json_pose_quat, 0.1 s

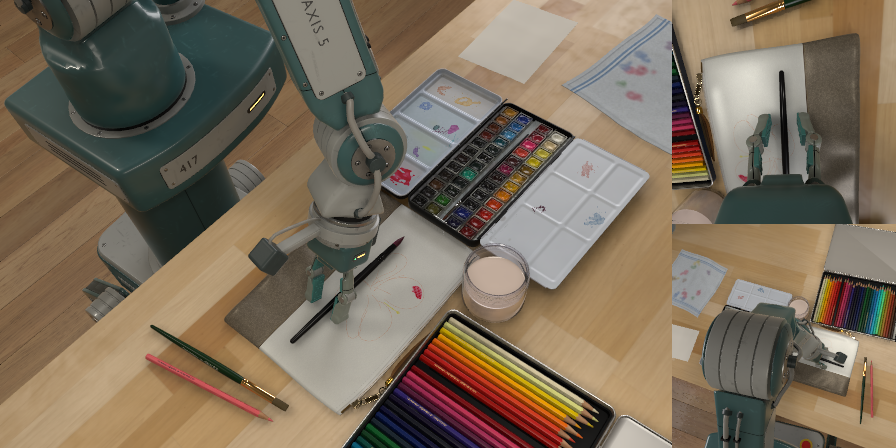R 392 -76 18, -1 -42 -91, -99 14 -5, 29. Camera 662 -284 628, -43 39 -81, 79 61 -13
{"arm": {"position": [0.392, -0.076, 0.018], "rotation": [0.146, 0.637, -0.740, 0.160], "gripper": 0.029}}

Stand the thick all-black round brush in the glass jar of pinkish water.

{"arm": {"position": [0.392, -0.076, 0.019], "rotation": [0.147, 0.637, -0.740, 0.160], "gripper": 0.000}}
